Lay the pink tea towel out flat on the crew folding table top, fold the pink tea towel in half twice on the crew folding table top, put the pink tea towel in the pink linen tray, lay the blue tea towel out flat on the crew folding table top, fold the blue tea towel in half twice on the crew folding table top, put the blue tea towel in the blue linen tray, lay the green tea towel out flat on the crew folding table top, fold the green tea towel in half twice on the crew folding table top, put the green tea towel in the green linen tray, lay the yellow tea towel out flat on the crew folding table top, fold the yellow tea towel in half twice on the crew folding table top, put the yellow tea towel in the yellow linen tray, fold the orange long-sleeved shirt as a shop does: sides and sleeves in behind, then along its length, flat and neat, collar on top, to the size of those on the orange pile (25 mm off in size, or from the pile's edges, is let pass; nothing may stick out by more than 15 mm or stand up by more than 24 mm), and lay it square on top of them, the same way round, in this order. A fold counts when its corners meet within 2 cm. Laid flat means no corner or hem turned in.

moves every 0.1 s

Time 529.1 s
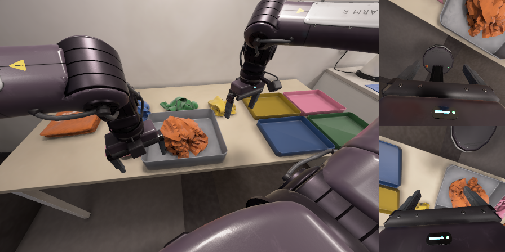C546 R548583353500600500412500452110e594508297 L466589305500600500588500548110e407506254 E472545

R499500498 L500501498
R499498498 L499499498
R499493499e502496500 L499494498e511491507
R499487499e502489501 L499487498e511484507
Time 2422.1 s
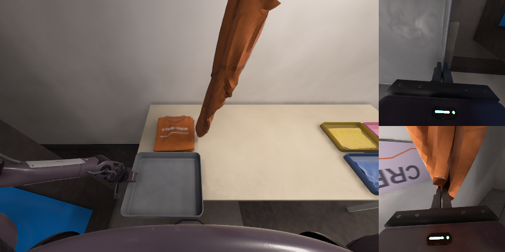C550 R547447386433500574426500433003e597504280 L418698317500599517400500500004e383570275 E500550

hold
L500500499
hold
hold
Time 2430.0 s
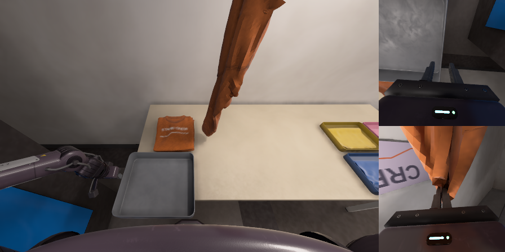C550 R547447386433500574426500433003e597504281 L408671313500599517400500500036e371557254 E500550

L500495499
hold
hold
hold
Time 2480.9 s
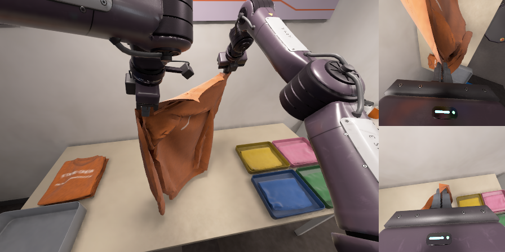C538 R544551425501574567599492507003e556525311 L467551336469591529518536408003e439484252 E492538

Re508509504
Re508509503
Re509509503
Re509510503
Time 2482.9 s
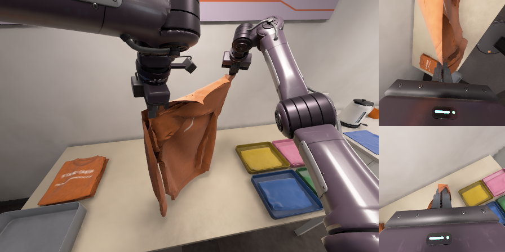C538 R552552423511576564597507476003e561541315 L472553335474593525539534414003e439485256 E492538

R516502495500516507500 L502504494499489496500
R515502495500516507500 L502503494499490496500e521503505
R514502494500516506500 L502503494500490496500e523500501
R514502493500515506500 L503503493500489497500e522501503
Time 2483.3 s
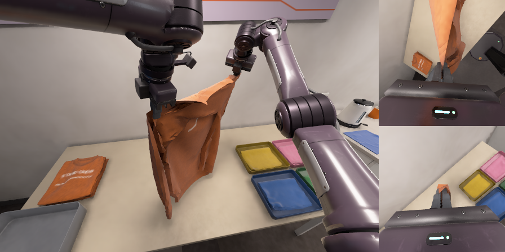C538 R557553422516578560589516457003e561541315 L475553335477595522552531420003e440485256 E492538

R514502493500515507500 L503503493500490496500e519504507
R514502494500515507500 L503502495499490496500e517505508
R512501494500514506500 L502502495499490496500
R509500495500511504500 L500503495499493498500
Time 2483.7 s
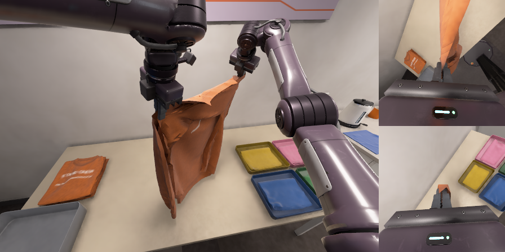C538 R562554420519581555575524439003e561540315 L478553334481596520564527429003e439486258 E492538

R506501495500507502500 L498503495500495499500
R504500496 L497502495
hold
hold
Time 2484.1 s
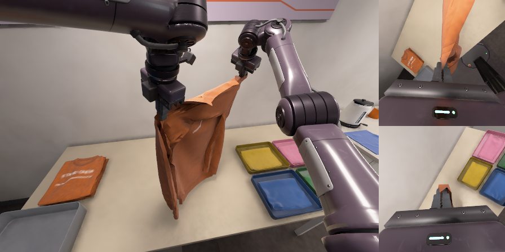C538 R563554420521582553569525433003e561540315 L479554334483597519569526432003e439487259 E492538

hold
hold
hold
B501499504
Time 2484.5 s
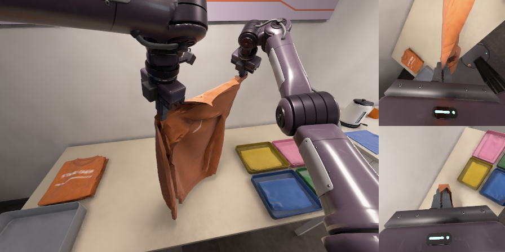C538 R564554420521582553569525433003e560540315 L479554334482597519569526432003e439487259 E492538

B503499513
B506498524
B509497533
B511495542
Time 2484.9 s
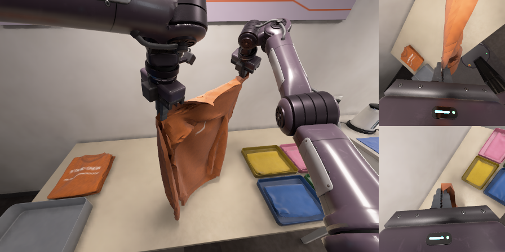C538 R563554420521582553569526433003e560540316 L479554334482596520569526432003e438487260 E492538

B513495551
B515495559
B517494565
B518493570
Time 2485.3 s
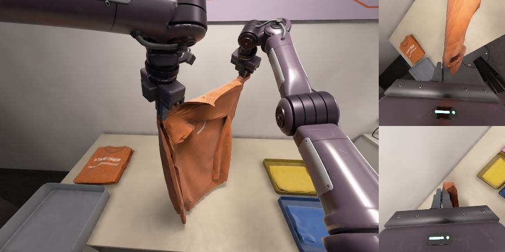C538 R563554420521583553569525432003e560540315 L479554334482597519569526432003e438487259 E492538

B520493574
B520494577
B521493579
B521493579
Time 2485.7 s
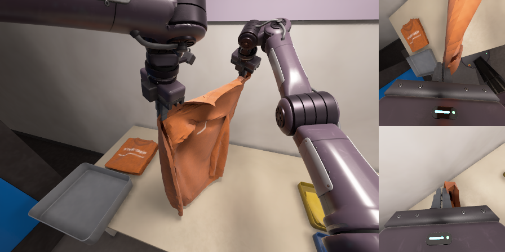C538 R563554420521583552569525432003e560540315 L479554334483597519569526432003e438487259 E492538

B520493579
L495502495499499501500 B519494576
B519494572
B518494567
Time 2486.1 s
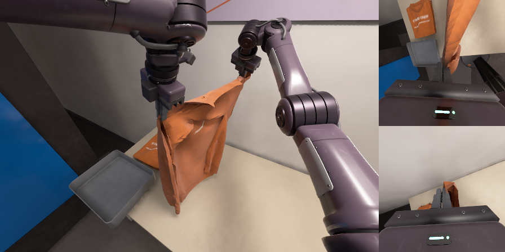C538 R563554420521583552569525432003e558540317 L479554334483597519569526432003e438487258 E492538

B516494561
B514496554
B513498548
B511498538
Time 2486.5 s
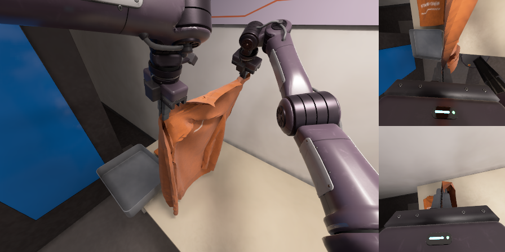C537 R565552421521582553569526433003e565540320 L481553336483596520569526433003e445488266 E492538

R509509515 L502506511 B508497526
B504498516
B501498506
hold
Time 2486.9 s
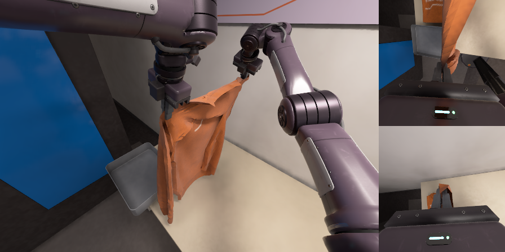C538 R567555422521583552569525432003e565539317 L483555337482597518569526432003e448488264 E492538

hold
hold
hold
hold
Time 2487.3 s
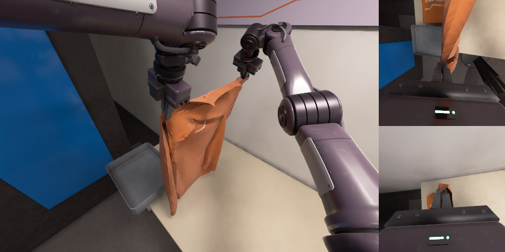C537 R567554423521582553569526433003e565540320 L483554338482597519569526432003e447488267 E492538

hold
hold
hold
hold
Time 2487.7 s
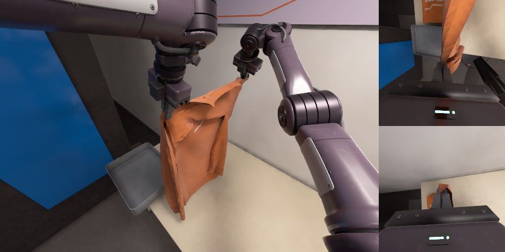C537 R567554423521582553569525432003e565540319 L483554338482597519569526432003e448488266 E492538

R499500503500500500500 L498501501500500500500
hold
hold
hold
